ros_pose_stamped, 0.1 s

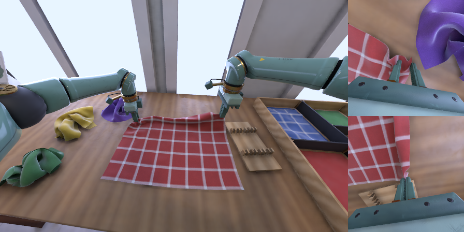R 625 -216 82, 0 0 -100, 100 0 0, 2. L 667 192 13, -2 0 -100, 99 15 -2, 25. Base. Head 0 42. Camera 230 0 427, 74 0 -67, 0 -100 0
right_pose: {position: {x: 0.6255, y: -0.2158, z: 0.0820}, orientation: {x: 0.707, y: 0.708, z: 0.000, w: 0.002}}
right_gripper: {position: 0.0022}
left_pose: {position: {x: 0.6674, y: 0.1921, z: 0.0132}, orientation: {x: -0.652, y: -0.758, z: 0.007, w: 0.005}}
left_gripper: {position: 0.0251}
base: {forward: 0.0000, left: 0.0000, turn_left: 0.000}
head: {pan: 0.000, tilt: 0.732}

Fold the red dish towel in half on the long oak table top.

right_pose: {position: {x: 0.6261, y: -0.2156, z: 0.0816}, orientation: {x: 0.707, y: 0.708, z: -0.001, w: 0.001}}
right_gripper: {position: 0.0042}
left_pose: {position: {x: 0.6680, y: 0.1928, z: 0.0095}, orientation: {x: -0.652, y: -0.758, z: 0.008, w: 0.006}}
left_gripper: {position: 0.0221}
base: {forward: 0.0002, left: -0.0002, turn_left: 0.000}
head: {pan: 0.002, tilt: 0.733}
